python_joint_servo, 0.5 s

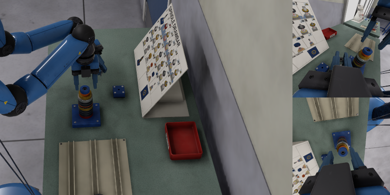R joints -44 29 79 0 -109 131, 455 147 1051, 0 -1 -100, -100 -6 0, 55. L joints 34 10 76 70 -95 -97, 518 259 1019, 43 -83 -34, -89 -46 0, 14. Torso joints 845. Base. Camera 451 -1014 2175, 14 69 -71, 99 -13 6
right.servo_j([-0.771, 0.509, 1.381, -0.006, -1.894, 2.281])
right.gripper.move(0.055)
left.servo_j([0.592, 0.168, 1.323, 1.216, -1.650, -1.684])
left.gripper.move(0.014)
torso.move(0.845)
base.move(0.000, 0.000, 0.000)

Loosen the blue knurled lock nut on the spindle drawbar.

right.servo_j([-0.790, 0.519, 1.352, -0.001, -1.869, 2.560])
left.gripper.move(0.000)
